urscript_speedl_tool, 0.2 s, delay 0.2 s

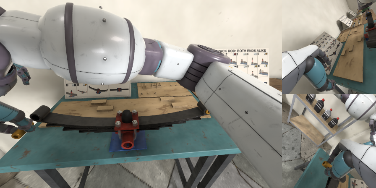R -334 236 209, 7 96 26, -99 9 -6, 5, tips 20 40 154, 24 75 155, 9 56 79. L -529 203 404, 19 97 18, -69 26 -68, 57, tips 21 -19 153, 30 -97 155, 6 -96 155. Base. Head -4 31. Camera 388, 0 52 86, 100 0 0

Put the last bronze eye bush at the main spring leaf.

speedl(in_tool([-0.023, -0.003, 0.006, 0.04, -0.06, 0.12]), a=5) # right
rq_move(255) # right
set_thumb([0.000, 0.000, 0.000]) # right
set_index([0.000, 0.000, 0.000]) # right
set_middle([0.000, 0.000, 0.000]) # right
speedl(in_tool([0.000, 0.000, 0.000, 0.00, 0.00, 0.00]), a=5) # left
rq_move(134) # left
set_thumb([0.000, 0.000, 0.000]) # left
set_index([0.000, 0.000, 0.000]) # left
set_middle([0.000, 0.000, 0.000]) # left
set_base([0.000, 0.000, 0.00])
set_head([0.00, 0.00])
